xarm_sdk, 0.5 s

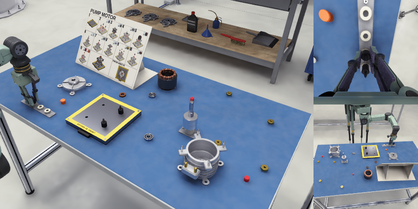R 692 224 40, 0 0 -100, -96 29 0, 20. Base. Camera -122 -608 796, 75 25 -61, 31 -95 0
arm.set_servo_cartesian([691.7, 223.9, 39.7, -179.9, -0.1, -107.1])
arm.set_gripper_position(144)
base.move(0.0, 0.0, 0.0)

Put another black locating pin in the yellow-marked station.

arm.set_servo_cartesian([696.4, 205.6, 74.5, -179.9, -0.1, -107.1])
arm.set_gripper_position(88)
base.move(-0.2, 0.1, 0.0)
